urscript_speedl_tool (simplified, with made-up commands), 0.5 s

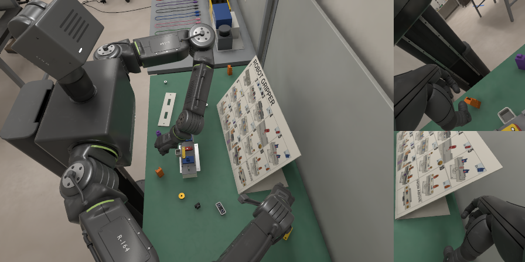R 186 716 209, -1 100 0, 62 0 78, 36, tips 14 5 98, 13 70 95, 5 36 62, -9 34 55, -18 33 50. L -163 752 428, -4 100 0, 100 4 9, 9, tips 15 -24 90, 15 -54 92, 5 -37 62, -9 -33 56, -18 -33 50. Base. Camera 912, -5 83 56, 100 7 0

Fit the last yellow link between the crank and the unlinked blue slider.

right: speedl(in_tool([-0.096, 0.010, 0.072, 0.00, 0.00, 1.14]), a=5)
right: rq_move(205)
right: set_thumb([0.000, 0.016, -0.002])
right: set_index([0.002, -0.020, -0.001])
right: set_middle([0.000, 0.000, 0.000])
right: set_ring([0.000, 0.000, 0.000])
right: set_little([0.000, 0.000, 0.000])
left: speedl(in_tool([-0.001, -0.017, 0.003, 0.00, 0.00, 0.00]), a=5)
left: rq_move(229)
left: set_thumb([0.000, 0.000, 0.000])
left: set_index([0.000, 0.000, 0.000])
left: set_middle([0.000, 0.000, 0.000])
left: set_ring([0.000, 0.000, 0.000])
left: set_little([0.000, 0.000, 0.000])
set_base([0.000, 0.000, 0.000])
